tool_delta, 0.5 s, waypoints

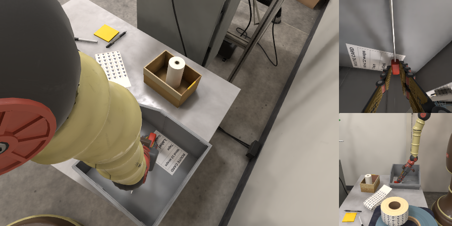R 12 721 264, 17 82 54, -96 0 29, 23. Camera 1200, 10 87 48, 99 -11 0

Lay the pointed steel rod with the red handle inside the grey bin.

R501501500499500501519
